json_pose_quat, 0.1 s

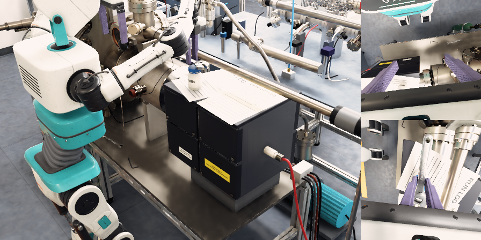R 562 -103 615, 0 0 -100, 100 1 0, 23. L 302 43 756, 0 0 -100, 0 100 0, 128. Camera -435 -1348 1338, 50 68 -54, 78 -62 -5
{"right": {"position": [0.562, -0.103, 0.615], "rotation": [0.000, -0.704, -0.710, -0.001], "gripper": 0.023}, "left": {"position": [0.302, 0.043, 0.756], "rotation": [0.000, -0.001, 1.000, -0.001], "gripper": 0.128}}

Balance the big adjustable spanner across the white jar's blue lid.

{"right": {"position": [0.561, -0.103, 0.615], "gripper": 0.000}}
